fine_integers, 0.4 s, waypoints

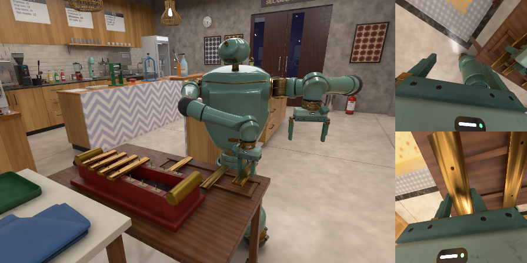R 492 71 79, 0 0 -100, -36 -93 0, 44. L 468 300 242, -1 -1 -100, 0 -100 1, 110. Base. Camera 1352 42 555, -93 -20 -32, -20 98 -3
49182,7053,7884,30850,-5669,10,4374,46810,29963,24164,31363,0,-157,11000,0,0,0

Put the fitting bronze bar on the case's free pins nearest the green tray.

50983,-4833,16572,30846,-5668,19,3365,46737,29940,24196,31366,1,-146,11000,-4,-1,-1
